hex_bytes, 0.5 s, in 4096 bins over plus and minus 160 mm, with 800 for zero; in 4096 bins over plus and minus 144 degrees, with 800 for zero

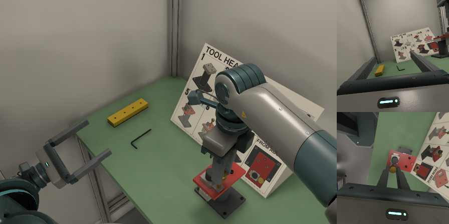R 124 591 418, 0 100 1, 66 0 75, 25. L -220 689 619, 78 -23 58, 61 10 -79, 128. Base. Camera 788, 0 69 73, 100 0 0

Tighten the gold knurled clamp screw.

8007FC7F47FD7FC5A5AFF8008008008008008000007FF7FF7FF
